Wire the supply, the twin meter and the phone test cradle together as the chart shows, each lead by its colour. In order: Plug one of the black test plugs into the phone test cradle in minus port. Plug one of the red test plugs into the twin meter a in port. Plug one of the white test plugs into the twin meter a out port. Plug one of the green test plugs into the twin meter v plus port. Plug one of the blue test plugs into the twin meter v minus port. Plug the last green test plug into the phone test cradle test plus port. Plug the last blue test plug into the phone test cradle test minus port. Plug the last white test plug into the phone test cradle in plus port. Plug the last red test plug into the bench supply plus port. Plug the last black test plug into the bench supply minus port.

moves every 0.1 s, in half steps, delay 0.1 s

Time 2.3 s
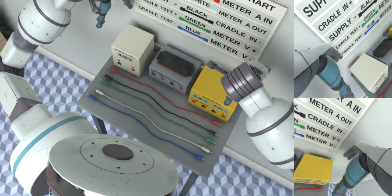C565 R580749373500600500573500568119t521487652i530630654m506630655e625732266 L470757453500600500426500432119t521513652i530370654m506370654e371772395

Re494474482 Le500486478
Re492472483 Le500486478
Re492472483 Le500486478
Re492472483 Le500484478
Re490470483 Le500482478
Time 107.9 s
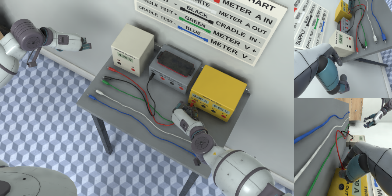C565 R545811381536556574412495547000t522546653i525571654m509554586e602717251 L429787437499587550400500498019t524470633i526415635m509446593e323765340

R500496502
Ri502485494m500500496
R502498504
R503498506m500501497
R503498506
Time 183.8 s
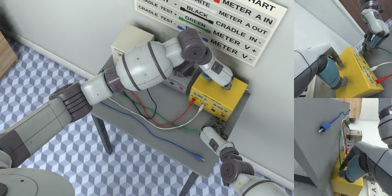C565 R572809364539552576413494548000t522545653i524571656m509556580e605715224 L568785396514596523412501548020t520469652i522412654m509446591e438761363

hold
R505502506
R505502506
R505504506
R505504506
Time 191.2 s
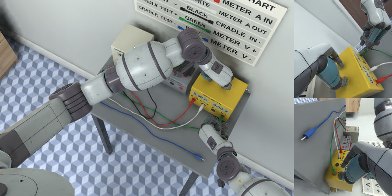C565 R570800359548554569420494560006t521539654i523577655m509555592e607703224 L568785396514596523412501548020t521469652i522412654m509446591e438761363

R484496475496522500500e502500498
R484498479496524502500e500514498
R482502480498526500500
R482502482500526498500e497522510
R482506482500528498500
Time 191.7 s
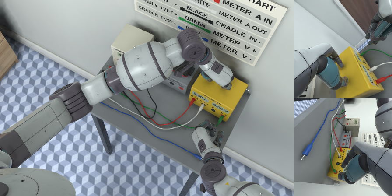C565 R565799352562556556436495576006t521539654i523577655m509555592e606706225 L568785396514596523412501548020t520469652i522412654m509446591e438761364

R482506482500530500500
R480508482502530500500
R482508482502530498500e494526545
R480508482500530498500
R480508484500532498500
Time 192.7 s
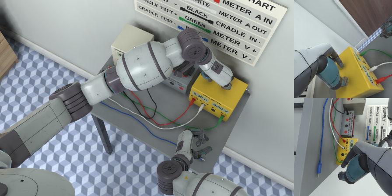C565 R556803340583554514486495599006t521539654i523577655m509555592e601723248 L568785396514596523412501548020t520469652i522412654m509446591e438761363

R485514495500530496500
R487514495500528498500
R488512497500528498500
R490514499500526498500
R492518501500526496500e472534543
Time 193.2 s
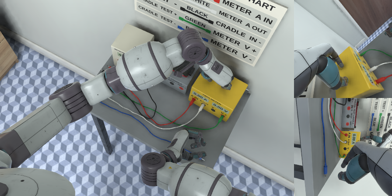C565 R553806337584553492512495599006t521539654i523577655m509555592e595734259 L568785396514596523412501548020t520469652i522412654m509446591e438761364

R492518501500524496500
R490518503500522498500
R490518505500516500500e473566491
R494512505500512498500e469594451
R498512500500508498500e461608431
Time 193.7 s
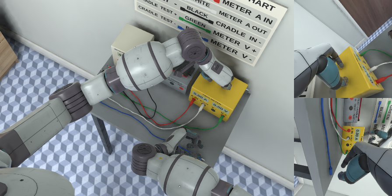C565 R550809336582552477529496595006t521539654i523577655m509555592e587749260 L568785396514596523412501548020t520469652i522412654m509446591e438761363

R502508500502508498500e453606428
R498514502502510498500e439608434
R498516502500512496500e424610439
R498520500500514496500e415604448
R498520498500516496500e415590458
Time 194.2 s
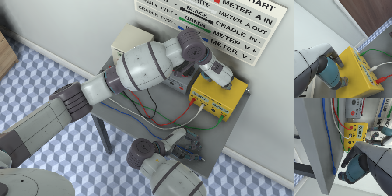C565 R549813336579552467541496591006t521539654i523577655m509555592e570777244 L568785396514596523412501548020t520469652i522412654m509446591e438761364

R500514500499512494500e437560474
hold
hold
hold
Rt500501500
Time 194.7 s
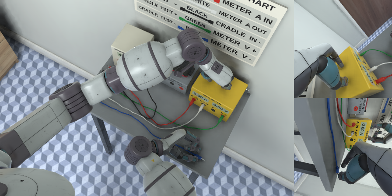C565 R549814335578550463545495589006t521539654i523577655m509555592e562784240 L568785396514596523412501548020t520470652i522412654m509446591e438761363

R502504502i500499500
R502508502e489510487
R504510502e482516482
R502512500e484516481
R502510502502498500500e486514485
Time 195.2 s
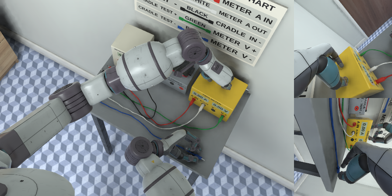C565 R549815335578550463545495589005t522540654i524576655m509555592e559787238 L568785396514596523412501548020t520470652i522412654m509446591e438761363

R500510502e485514485
R500510502e483514488
R502508504e481514488
R502510502e481514488
R502510502e483514488
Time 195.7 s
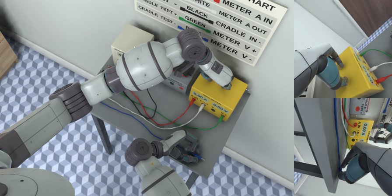C565 R549817335579550464545494589005t522540654i524576655m509555592e554791234 L568785396514596523412501548020t520470652i522412654m509446591e438761363

R502510502e481514488
R502510502e481514488
R502512502t501500500e481512488
R502514502e481514488
R502502502t502500500e506496503
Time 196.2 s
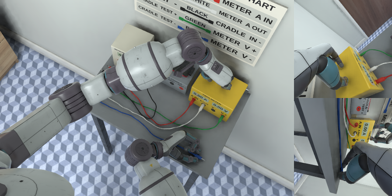C565 R549818335579550464545493589005t520540653i524576655m509555592e549794232 L568785396514596523412501548020t520469652i522412654m509446591e438761363

hold
Rt503500500i500499500 L498524504
Rt501500500
Rt502500500
hold
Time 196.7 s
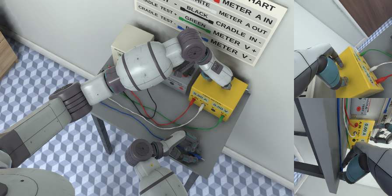C565 R549818335579550464545494589005t520540653i524576655m509555592e551793232 L568785396514596523412501548020t520469652i522411654m509446591e438761363

R502504502
R502506502t502499500
Rt503499500
R502508502
Rt502503500i501496500
Rt501504500i500495500
Ri501494500
Rt501505500i501492499
R502510500i501491499
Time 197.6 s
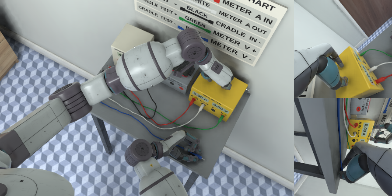C565 R549818335579550464545493589000t521544653i524574656m509555592e551793232 L568785396514596523412501548020t520469652i522411654m509446591e438761363

Rt501501500i501491499
Rt501502499i501492498
Rt502506498i502489496m500500496
hold
Rt501508498i502487496m500500496
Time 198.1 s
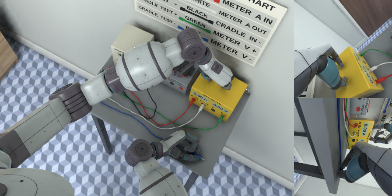C565 R549818335579550464544493589000t521545653i524573656m509555589e551793232 L568785396514596523412501548020t520469652i522411654m509446591e438761363

Rm500500496
R502502502498500500500t501506499m500500496
R502498500498500502500m500500496e489506495
R502496500m500500496e483512490
R500492500498500502500t501506498i501493498m500500496e481512492
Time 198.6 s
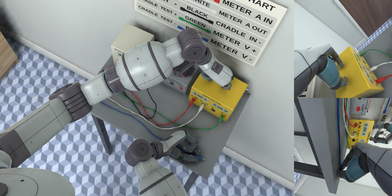C565 R549817335579550464545494589000t520544654i524570656m509555583e549794231 L568785396514596523412501548020t520469652i522412654m509446591e438761364

R500492502t502505499i501495499m500500499
Rm500500501
R502500502t501506498i501494498m500500503
L498526504
hold
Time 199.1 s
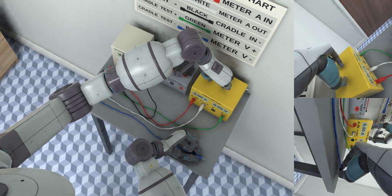C565 R549816335579550464545494589000t521544653i524570656m509555584e548795231 L568785396514596523412501548020t520469652i522412654m509446591e438761364

hold
Rt501507498i501493498m500500501
R500502504t501508498i501492498m500500499e494504497
R501494506500494500500e495502488
R503484508500486500500m500500498e500500482
R505478510500482500500m500500498e506498477
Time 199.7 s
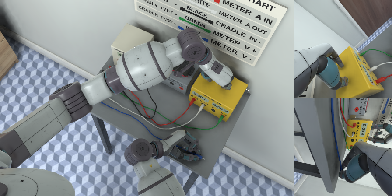C565 R549814336580550466542494591000t521544653i524570656m509555583e548795229 L568785396514596523412501548020t520469652i522411654m509446591e438761363

R505480510498482500500e508496477
R503484510498480500500
R505490510500480500500
R505494510500480500500t502508498m500500499
R505494510500478500500
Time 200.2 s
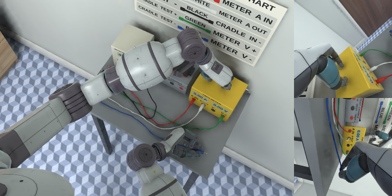C565 R550809338585550481525495597000t521544653i524570656m509555581e552792223 L568785396514596523412501548020t520469652i522412654m509446591e438761363

R505494512500476502500
R507496511500474502500t502509498i502491497m500501499
R507496513500474500500t502510497i502489496
R505498514500472500500t502512497i502488496m500501499
R508496515500472500500t502513496i502487496m500500499
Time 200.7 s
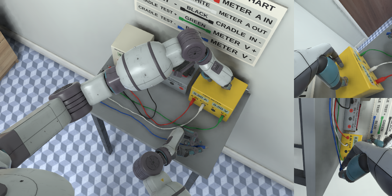C565 R551807342587549500503495600000t521544653i525570656m509556580e561785217 L568785396514596523412501548020t520469652i522412654m509446591e438761363

R508496515500470502500t502514496i502486496
R510496517500468502500i502485495e552452475
R510498517500468502500t502514496
R512500517500468502500
R512500519500468502500
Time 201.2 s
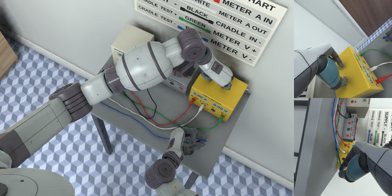C565 R552806347583550524475495597000t521545653i524570656m509556579e573774210 L568785396514596523412501548020t520470652i522412654m509446591e438761364

R512500519500468500500 L498524504
R512502519500468500500
R512504521500468502500
R514504521500468502500
R514506521500470502500
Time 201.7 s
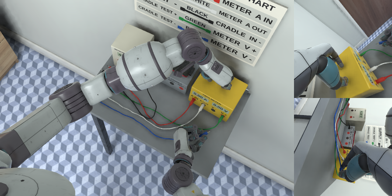C565 R554806352573549547449495586000t521545653i524570656m509556579e583761205 L568785396514596523412501548020t520470652i522412654m509446591e438761364

R514508523498472502500
R514506523498472502500
R516506523500472502500
R514506523500474502500
R516508523500476500500
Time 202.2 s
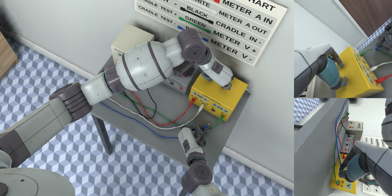C565 R556806358559550563429495570000t521545653i524570656m509556579e589752205 L568785396514596523412501548020t520470652i522412654m509446591e438761364

R516508523500478500500
R516508523498480502500
R519510526498484502500
R519510528500490500500
R517512528500492500500t502512496i502488496m500500499
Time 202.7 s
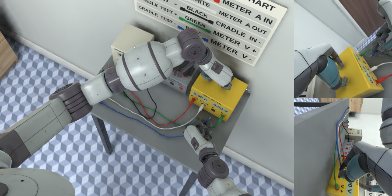C565 R559808364548550573418495557000t521545653i524570656m509556579e593746210 L568785396514596523412501548020t520470652i522412654m509446591e438761364

R515512527498492502500t501508498i501492498
R512510519
Ri501493498m500500501
Rm500500502
hold
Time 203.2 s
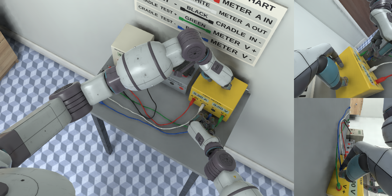C565 R561810369544550574416495554000t521545653i524570656m509556579e594744214 L568785396514596523412501548020t520470652i522412654m509446591e438761364

hold
R502500504500498500500
R505500506
R505500506498496500500
R505500506
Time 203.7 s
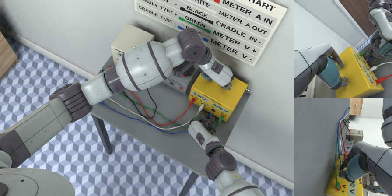C565 R562809369543550575415495552000t521545653i524571656m509556580e595743215 L568785396514596523412501548020t520470652i522412654m509446591e438761364

R505500508i501491497
R503504508498498502500t501507498i501492498
hold
R505502508
hold
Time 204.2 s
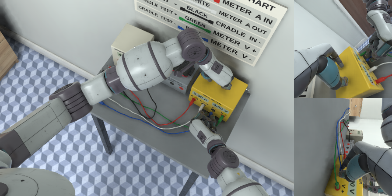C565 R562809370542551575414495551000t521545653i524571656m509556580e596741217 L568785396514596523412501548020t520470652i522412654m509446591e438761364

R505504506
R505504506
R505504508
hold
R507502507t501509497i501491497
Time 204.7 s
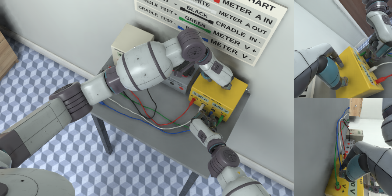C565 R563809371542551575414495551000t521545653i524571656m509556580e596741217 L568785396514596523412501548020t520470652i522412654m509446591e438761364

Rt501510497i502489496m500500499
R502502502t501511496i502488496
Rt501512496i502487496
hold
R502504502
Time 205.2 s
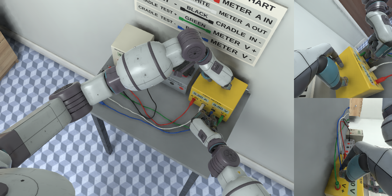C565 R563809371542551575414495551000t521546653i524570656m509556579e596741217 L568785396514596523412501548020t520470652i522412654m509446591e438761364

Rm500500499
hold
Rt502511497
R502502504t502508498i502491497
R505502506t502509498i502490497
R505502506
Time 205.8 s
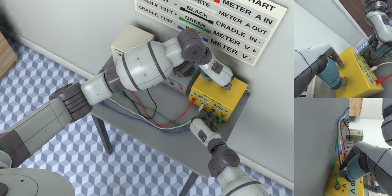C565 R563809371542551575414495551000t521545653i525570656m509556578e597741217 L568785396514596523412501548020t520470652i522412654m509446591e438761364

R507502507t501510497
Rt501512496i502487496
R507502509t501514495i502485495
Rt501515495i502483494
R505502508t502516494i503482493
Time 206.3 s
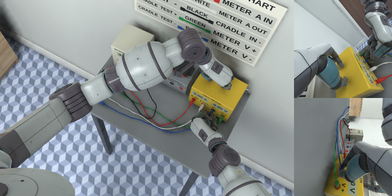C565 R563809372542551575414495551000t522546653i525570656m509556578e597740218 L568785396514596523412501548020t520470652i522412654m509446591e438761364

R507504509t502518494i503480493
R507504509
R507502509
R509502511
L498526504
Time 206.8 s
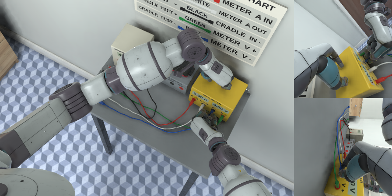C565 R564809372542551575414495551000t522546653i524570656m509556578e597740219 L568785396514596523412501548020t520470652i522412654m509446591e438761364

R511504513
R511504513
R511504513
R511504513
R511504513
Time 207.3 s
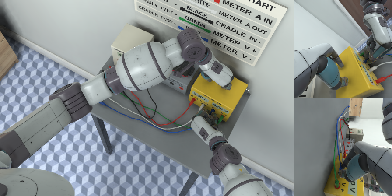C565 R564809373542551575414495551000t522546653i524570656m509556578e597740220 L568785396514596523412501548020t520470652i522412654m509446591e438761364

hold
hold
R509504509
R507502505
R504504504
R502504502
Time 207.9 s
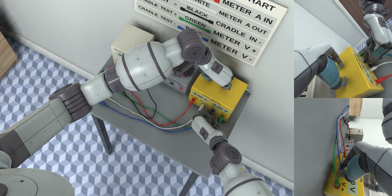C565 R564809373542551575414495551000t521546653i524570656m509556578e597740219 L568785396514596523412501548020t520470652i522412654m509446591e438761364

R502504500
R502502498t502516495i503483494
R500502498t501510497i502489496
Rt501509497
R500502500500500500500t502511497i502487496 L498524504
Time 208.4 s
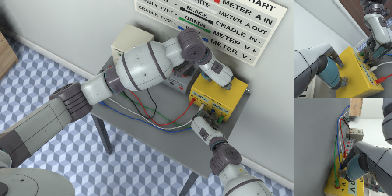C565 R564809373542551575414495551000t520546653i524571656m509556578e597740219 L568785396514596523412501548021t520470652i522412654m509446591e438761364

Rt502513496i502485495
Rt503515495i503483494
Rt503516494i503482493
Rt503518494i504480493
Ri503481493
Rt502513496i502485495
Rt501503499i500495499
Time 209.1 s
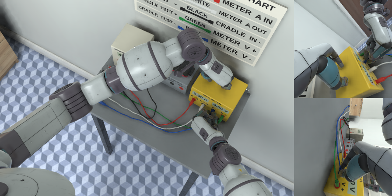C565 R564808373542551575414495551000t519550652i525568655m509556578e597741219 L568785396514596523412501548021t520470652i522412654m509446591e438761364

Rt501496501i499502500
Rt501494501i499504500
Rt502495501
Rt502496501i500502500
Rt501496500i500503500
